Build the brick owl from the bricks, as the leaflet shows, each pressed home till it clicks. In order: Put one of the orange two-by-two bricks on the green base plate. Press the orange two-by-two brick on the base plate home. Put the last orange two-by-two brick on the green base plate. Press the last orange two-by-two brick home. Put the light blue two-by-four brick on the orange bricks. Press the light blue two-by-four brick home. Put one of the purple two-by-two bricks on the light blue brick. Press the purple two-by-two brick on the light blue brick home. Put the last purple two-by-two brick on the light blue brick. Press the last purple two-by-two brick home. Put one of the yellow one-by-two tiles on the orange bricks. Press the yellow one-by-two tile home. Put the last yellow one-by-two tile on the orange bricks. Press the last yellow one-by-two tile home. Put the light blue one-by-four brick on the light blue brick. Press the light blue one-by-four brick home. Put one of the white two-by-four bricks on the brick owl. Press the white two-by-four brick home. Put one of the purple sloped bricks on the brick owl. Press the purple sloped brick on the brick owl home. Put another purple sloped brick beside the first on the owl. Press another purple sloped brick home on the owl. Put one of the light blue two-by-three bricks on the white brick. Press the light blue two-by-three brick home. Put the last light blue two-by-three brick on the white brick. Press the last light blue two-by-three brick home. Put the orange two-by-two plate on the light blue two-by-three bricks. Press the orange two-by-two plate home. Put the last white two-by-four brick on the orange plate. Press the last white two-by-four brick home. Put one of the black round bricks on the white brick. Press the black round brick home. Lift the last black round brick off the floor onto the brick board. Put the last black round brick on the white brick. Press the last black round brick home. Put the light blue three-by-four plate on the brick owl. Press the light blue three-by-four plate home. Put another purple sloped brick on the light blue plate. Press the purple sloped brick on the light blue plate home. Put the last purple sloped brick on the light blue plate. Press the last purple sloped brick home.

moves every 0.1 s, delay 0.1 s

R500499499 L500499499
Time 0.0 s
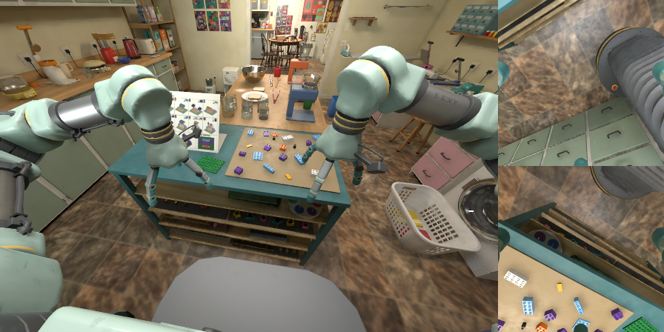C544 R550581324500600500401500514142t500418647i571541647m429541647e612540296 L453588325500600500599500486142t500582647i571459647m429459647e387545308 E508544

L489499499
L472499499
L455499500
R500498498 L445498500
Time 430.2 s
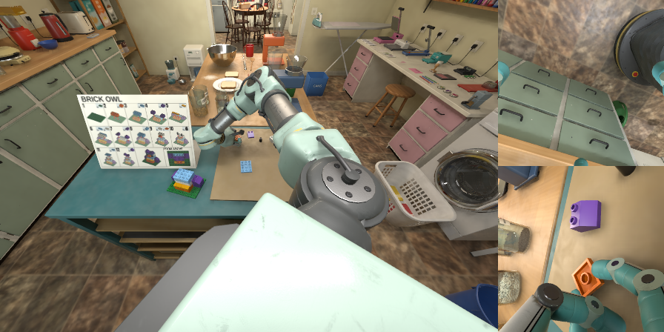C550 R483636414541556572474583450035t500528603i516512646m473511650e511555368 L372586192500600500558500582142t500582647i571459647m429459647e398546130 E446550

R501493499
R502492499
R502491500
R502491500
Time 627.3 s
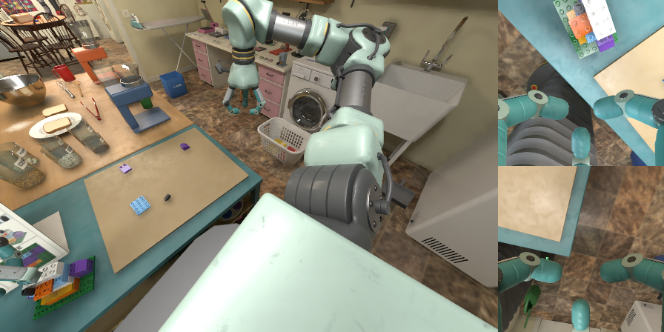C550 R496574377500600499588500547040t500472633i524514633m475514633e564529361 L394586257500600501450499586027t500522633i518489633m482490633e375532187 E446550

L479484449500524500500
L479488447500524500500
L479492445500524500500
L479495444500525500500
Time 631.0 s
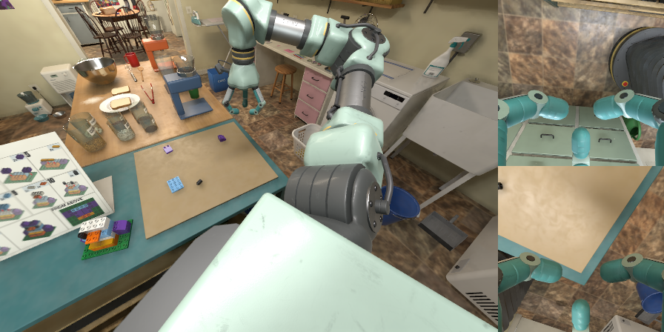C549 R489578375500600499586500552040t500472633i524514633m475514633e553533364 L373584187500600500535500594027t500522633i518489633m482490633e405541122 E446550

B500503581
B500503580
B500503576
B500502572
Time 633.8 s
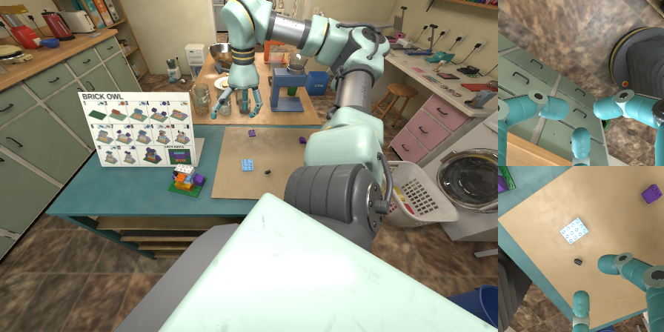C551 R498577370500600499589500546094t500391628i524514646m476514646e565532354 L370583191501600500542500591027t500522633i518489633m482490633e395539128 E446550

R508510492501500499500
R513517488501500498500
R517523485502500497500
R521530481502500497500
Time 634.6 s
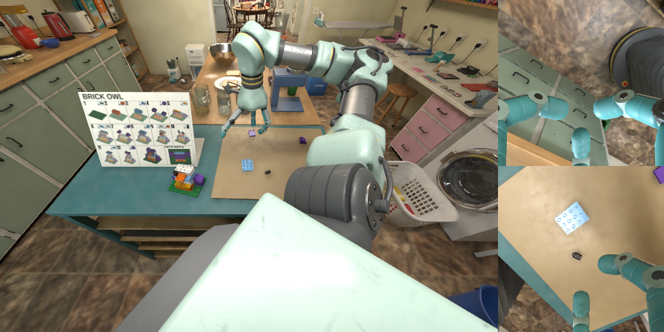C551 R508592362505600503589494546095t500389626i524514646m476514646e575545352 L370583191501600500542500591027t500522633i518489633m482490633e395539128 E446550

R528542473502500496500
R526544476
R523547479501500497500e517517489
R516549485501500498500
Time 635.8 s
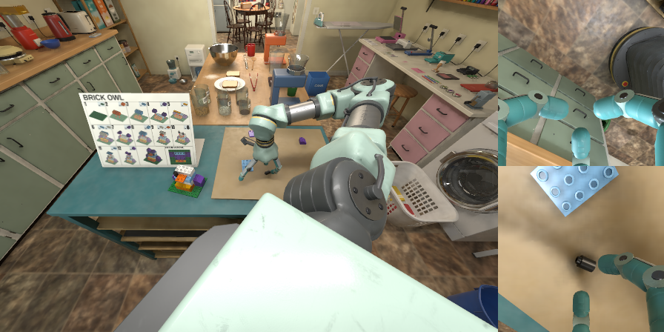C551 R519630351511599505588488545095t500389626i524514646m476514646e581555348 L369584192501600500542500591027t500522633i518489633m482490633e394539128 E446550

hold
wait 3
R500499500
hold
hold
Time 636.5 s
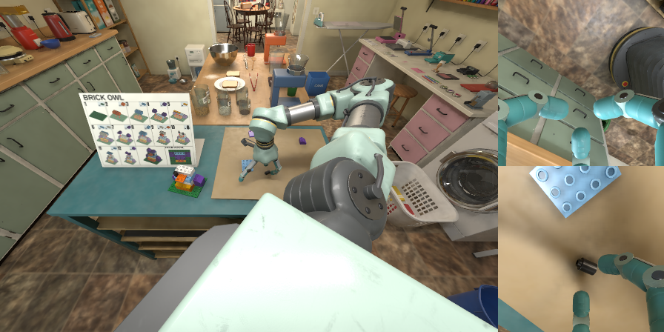C551 R519631351510599505588488545095t500389626i524514646m476514646e581555348 L369584192500600500542500591027t500522633i518489633m482490633e394539128 E446550

hold
R501503499
R502507498
R502511498
R501512499
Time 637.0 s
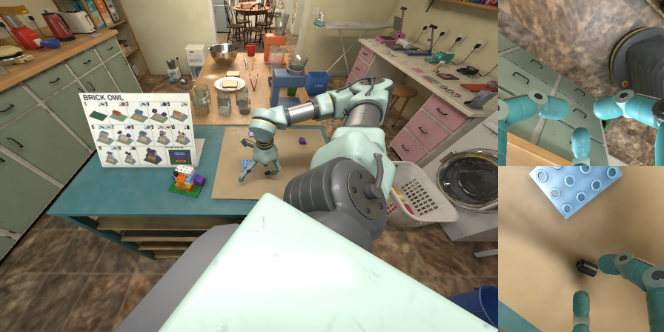C551 R519632351511599505588488545095t500389626i524514646m476514646e581555348 L369584192501600500542500591027t500522633i518489633m482490633e394539128 E446550

R501512500
R500510500
R501507500
R501504499
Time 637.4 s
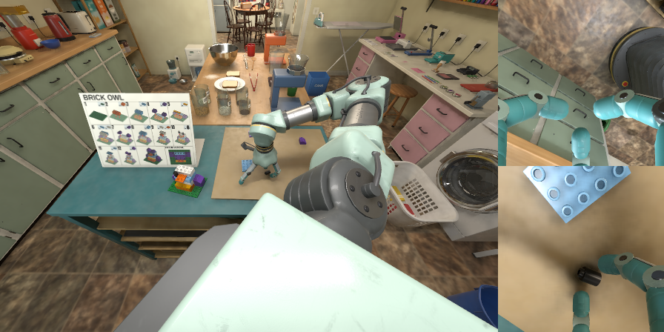C551 R519636351511599505588488545095t500389626i524514646m476514646e579554349 L369584192501600500542500591027t500522633i518489633m482490633e394539128 E446550

hold
Ri501501501m499500501
hold
Ri501501502m498499502
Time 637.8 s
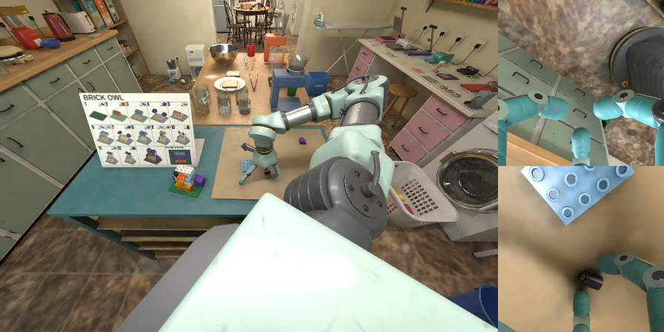C551 R519637351511599506588488545095t500389626i524514647m476515647e579554349 L369584192501600500542500591027t500522633i518489633m482490633e394539128 E446550

Ri502501502m497499502
hold
Rm496498501
hold
hold
hold
R501500499
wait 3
Ri494496501m507497501
hold
Rm507498501
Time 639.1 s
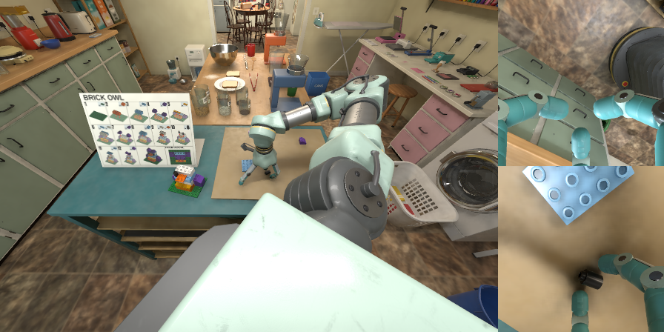C551 R519636351511599506588488545094t500389626i523514649m476513648e579554349 L369584192501600500542500591027t500522633i518489633m482490633e394539128 E446550

Ri497498501m503499501
Ri501500501m499500501
Ri504501502m498500501
hold
hold
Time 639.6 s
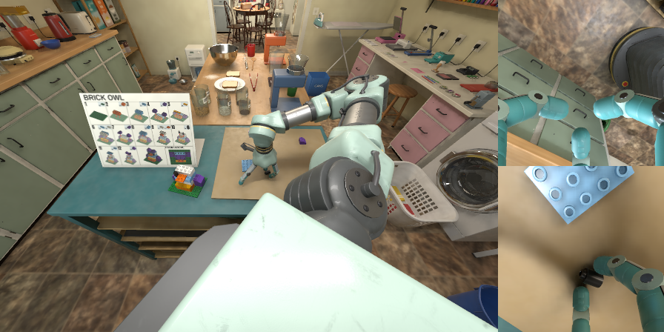C551 R515637355511599506587488547090t500389626i519512649m479512649e575555355 L369585192501600500540500592027t500522633i518489633m482490633e395541129 E446550

hold
hold
R502501501
hold
hold
R501500500
hold
hold
Rm501499501
Rm503499501
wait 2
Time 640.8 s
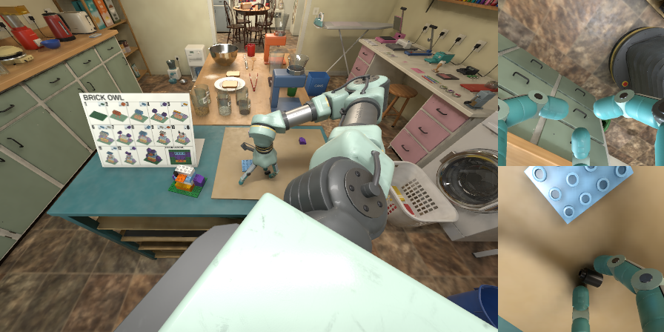C551 R519636351511599505588488545090t500389626i522512650m480512650e579554349 L369584192501600500542500591027t500522633i518489633m482490633e394539128 E446550

Ri501500501
Ri499499501
Ri498498501
hold
Ri500499500m502499500
Ri504502499m496502499
Ri507503499m493504499
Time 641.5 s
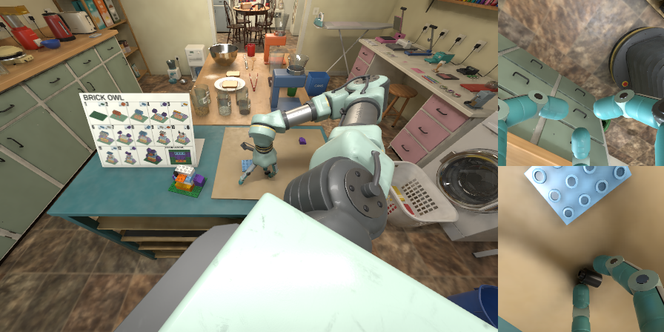C551 R519636351511599506588488545088t500389626i520512651m481511651e579554349 L369584192501600500542500591027t500522633i518489633m482490633e394539128 E446550

Ri507503499m493503499
Ri507503499m493503499
Ri504501498m497501498
Ri499499497m503498497
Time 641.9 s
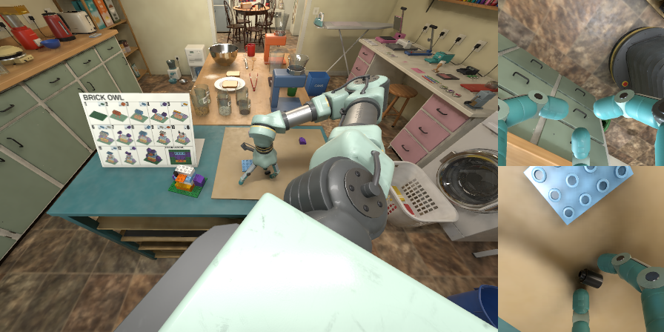C551 R519636351511599506588488545097t500389626i526514649m474514649e579554349 L369584192501600500542500591027t500522633i518489633m482490633e394539128 E446550

Rm507496498
hold
Rm504498500
hold
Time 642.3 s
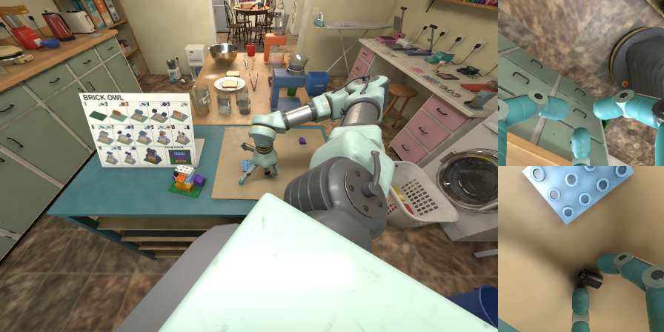C551 R519636351511599505588488545092t500389626i524513646m480511646e579554349 L369584192500600500542500591027t500522633i518489633m482490633e394539128 E446550

hold
Ri494497500m502499500
Ri493497500m502499500
hold
hold
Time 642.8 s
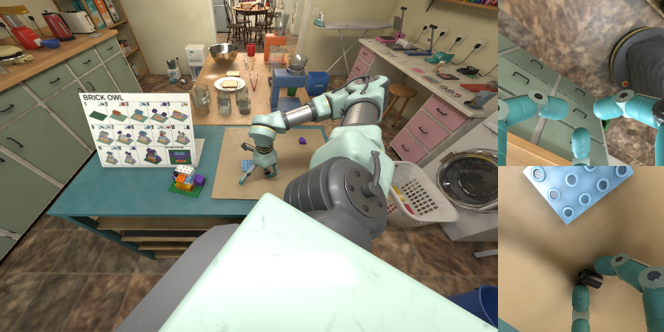C551 R519636351511599505588488545086t500389626i519511646m483510646e579554349 L369584192500600500542500591027t500522633i518489633m482490633e394539128 E446550

hold
Ri499499501
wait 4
R501500499
hold
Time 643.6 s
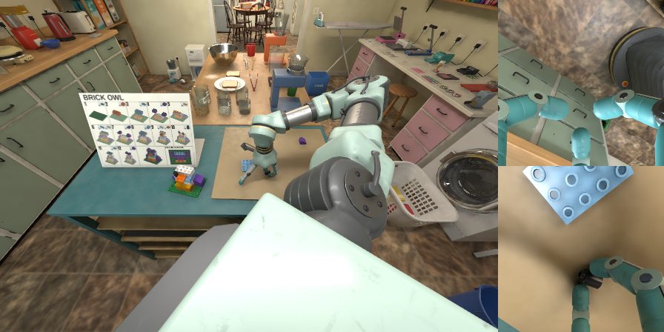C551 R519636351511599505588488545084t500389626i517509647m483509646e579554349 L369584192501600500542500591027t500522633i518489633m482490633e394539128 E446550

hold
hold
Ri499500499m507496500
Ri493496500
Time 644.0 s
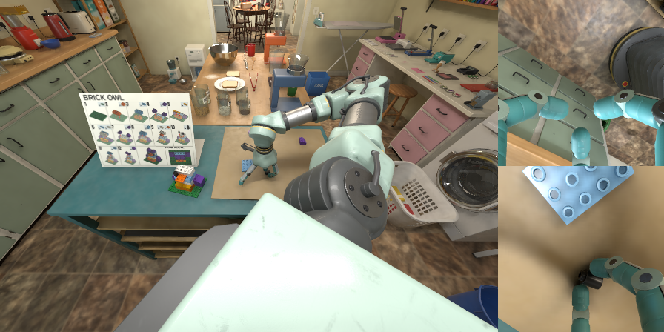C551 R519636351511599506588488545083t500389626i516509647m484509647e579554349 L369584192501600500542500591027t500522633i518489633m482490633e394539128 E446550

hold
Ri494497500m507497499
Rm509497498
Rm511497498
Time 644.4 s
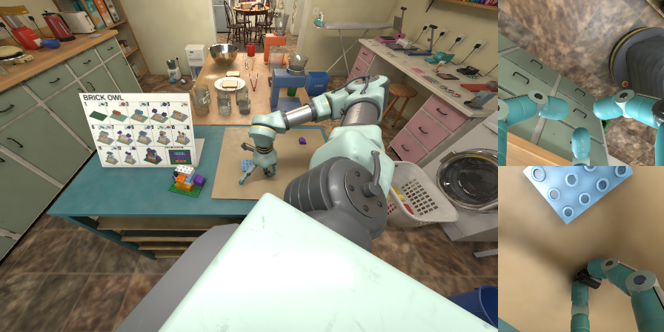C551 R519636351511599506588488545079t500389626i515508649m487506648e579554349 L369584192500600500542500591027t500522633i518489633m482490633e394539128 E446550

R501501500m513497496
Rm514497494
Rm512498494
Rm510500495
Rm508502496
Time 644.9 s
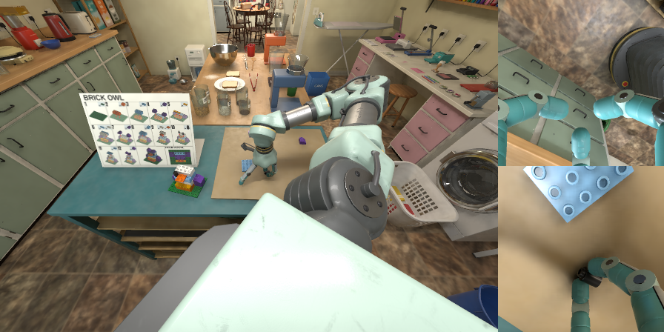C551 R515637355511599506587488547078t500389626i515508649m489506648e575555354 L369585192501600500540500592027t500522633i518489633m482490633e395541129 E446550

Rm507502496
Rm508503496
Rm509502496
Rm511499495
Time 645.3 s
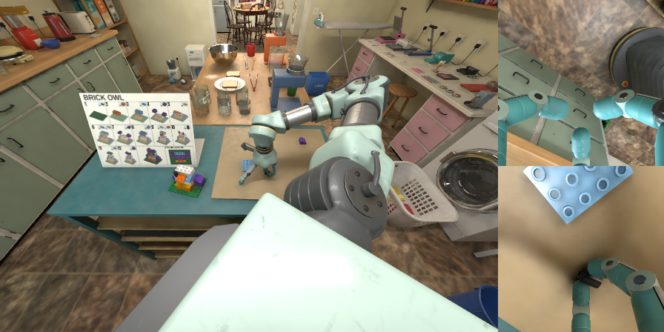C551 R515637355511599506587488547079t500389626i514508648m488508647e575555354 L369585192501600500540500592027t500522633i518489633m482490633e395541129 E446550

Rm513496494
Rm514494493
hold
R501500500m513494494
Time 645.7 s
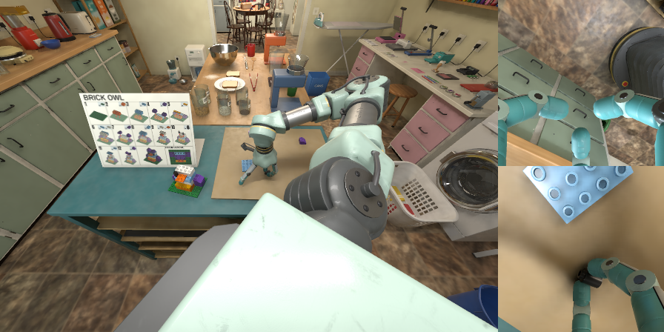C551 R515637355511599506588488547078t500389626i515508649m489506647e575555354 L369585192501600500540500592027t500522633i518489633m482490633e395541129 E446550

R501499500m513496494
R501498500m513499495
R501497500m513503496
R501496500m511506497
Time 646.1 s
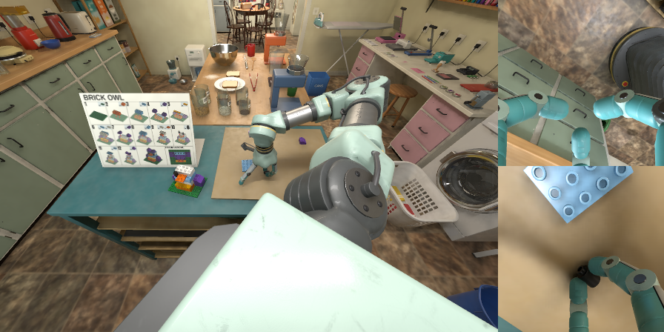C551 R515637355510599506587488547077t500389626i517508650m492502645e576555354 L369585192501600500540500592027t500522633i518489633m482490633e395541129 E446550

R501495500
R501495499
hold
hold
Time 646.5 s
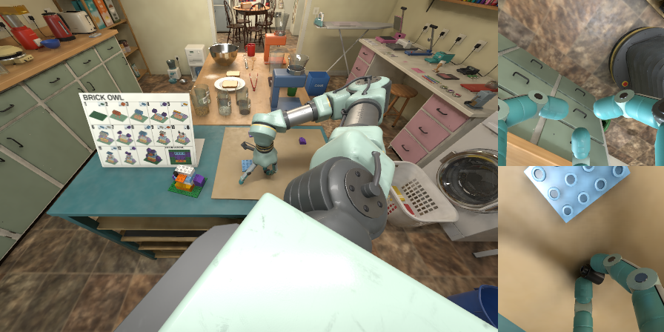C551 R519635351511599505588488545079t500389626i520508650m494507646e580554348 L369584191501600500542500591027t500522633i518489633m482490633e394539128 E446550

hold
R501498500498500503500
R502498501496500507500
R504497501494500513500
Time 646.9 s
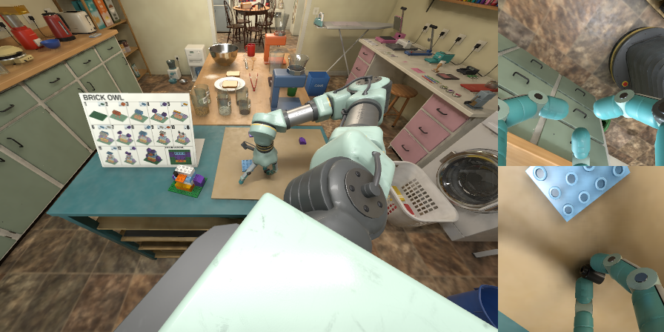C551 R519634351509599505589490545079t500389626i520508650m494507646e582555347 L369584192501600500542500591027t500522633i518489633m482490633e394539128 E446550

R505497501492500517500e535515471
R506496501490500519500
R507496502489500521500
R507497503488500522500
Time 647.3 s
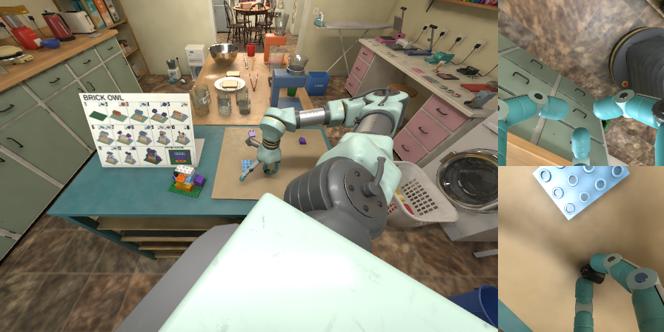C551 R520634351492600496589509545079t500389626i520508650m494507646e593561337 L370584191500600500542500591027t500522633i518489633m482490633e395539127 E446550

R506497503488500523500
R506498503488500523500
R506498503489501523500
R506499503489501523500
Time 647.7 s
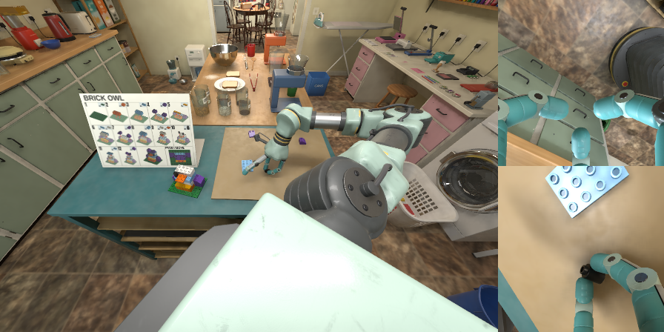C550 R518635358469593482582536545079t500389626i520508650m494508646e599568335 L371586193501600500539500592027t500522633i518489633m482490633e398541130 E446550

R506499502489501523500
R506499502488500523500
R505499502488500523500
R505500503489500522500
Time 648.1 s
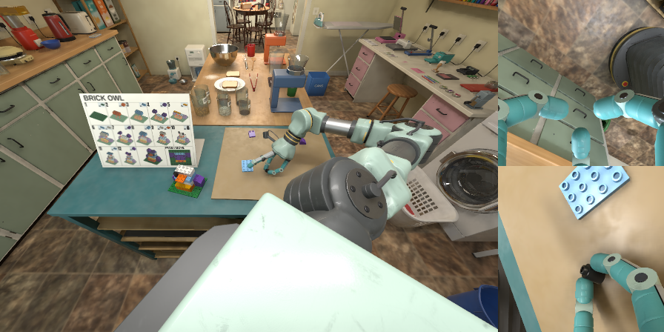C550 R519634358447580471570560538079t500389626i520508650m494508646e602573329 L371586193500600500539500592027t500522633i518489633m482490633e398541130 E446550

R504500503490500522500e499522492
R504501502490500520500
R504502501491500518500
R504502501492500516500e494520497
